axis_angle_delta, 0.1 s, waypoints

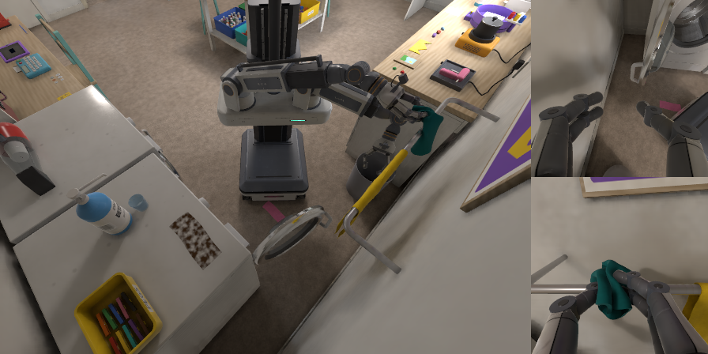R 483 449 1086, 65 73 -19, 75 -66 1, 3, tips 0 -20 146, 12 -1 144, -12 1 144. L 432 451 697, 60 -36 -71, -59 -81 -9, 46, tips 0 32 146, 12 -31 146, -12 -31 147. Camera 1032 -40 1644, -51 -1 -86, 1 100 -2

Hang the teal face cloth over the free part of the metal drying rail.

right position: -1.3 -1.2 -2.4; rotation: 0.71 -0.70 0.10 1.0; gripper: 0.0; thumb: 0.0 3.4 -1.9; index: 0.0 -2.0 -1.2; middle: 0.0 -2.2 -1.3
left position: 0.0 0.0 0.0; gripper: 4.6; thumb: 0.0 0.0 0.0; index: 0.0 0.0 0.1; middle: 0.0 -0.1 0.0
